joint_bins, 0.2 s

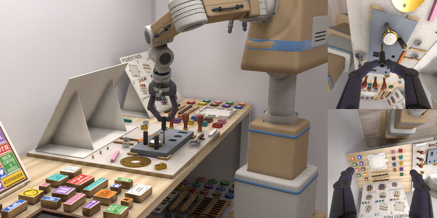R joints 132 30 -93 124 -84 40 95, 287 -194 401, 0 0 -100, 0 100 0, 126, tips 0 -74 146, 0 74 147. L joints 80 84 -104 121 -55 -4 -31, 277 386 131, 13 -27 -95, 90 45 -1, 10, tips 0 14 145, 0 -13 146. Torso joints 599. Base. Camera -598 1701 540, 54 -81 -23, -83 -56 1

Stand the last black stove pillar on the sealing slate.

128 128 128 128 128 128 128 255 128 128 128 128 128 128 128 128 128 127 128 128 127 0 128 128 128 128 128 128 128 128 128 128
